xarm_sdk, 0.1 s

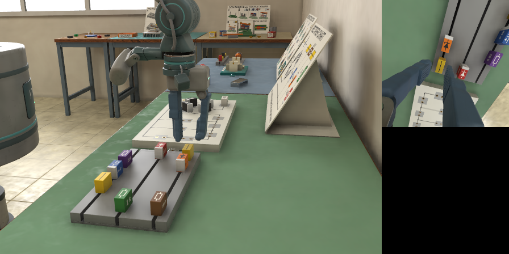R 473 -330 74, 0 0 -100, -84 54 0, 32. Base. Camera 221 -1076 356, 33 89 -32, 94 -35 -2
arm.set_servo_cartesian([473.3, -329.8, 73.8, 179.8, -0.1, -122.4])
arm.set_gripper_position(299)
base.move(0.0, 0.0, 0.0)

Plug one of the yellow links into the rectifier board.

arm.set_servo_cartesian([473.1, -330.5, 68.4, 179.8, -0.1, -122.4])
